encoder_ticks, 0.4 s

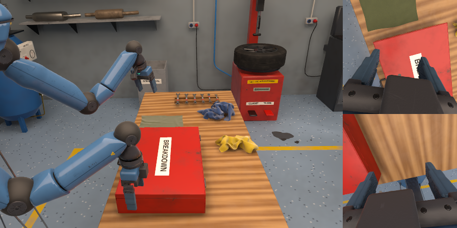R joints -30 30 84 0 -115 30, 528 48 229, 0 0 -100, 0 -100 0, 94. L joints 48 38 94 -3 -115 20, 459 651 350, 15 24 -96, 94 -35 6, 75. Torso joints 832. Base. Camera 737 -565 834, -12 88 -45, 99 11 -4
1702,2395,3008,2048,742,2394,94,2593,2478,3112,2013,740,2280,75,832,0,0,2048

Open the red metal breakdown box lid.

1701,2394,3009,2048,741,2394,94,2608,2413,3164,2082,771,2354,65,832,0,0,2048
